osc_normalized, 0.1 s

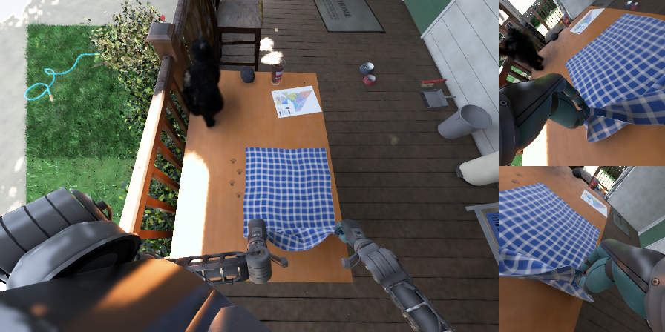R 435 -247 150, -4 -7 -100, 79 61 -7, 0, tips 18 45 122, 22 56 127, 4 44 124, -13 47 122. L 236 14 146, -8 -1 -100, -79 -61 7, 0, tips 17 -47 120, 22 -58 127, 5 -36 119, -12 -47 122. Base. Camera 204 34 925, 29 22 -93, 61 -79 0

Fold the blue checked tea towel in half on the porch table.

[0.000, 0.000, 0.000, 0.000, 0.000, 0.000, 1.00, 0.000, 0.000, 0.000, 0.000, 0.000, 0.000, 0.000, 0.000, 0.000, 0.000, 0.000, 0.000, 0.000, 0.000, 0.000, 0.000, 0.000, 0.000, 1.00, 0.000, 0.000, 0.000, 0.000, 0.000, 0.000, 0.000, 0.000, 0.000, 0.000, 0.000, 0.000, 0.136, 0.098, 0.000]
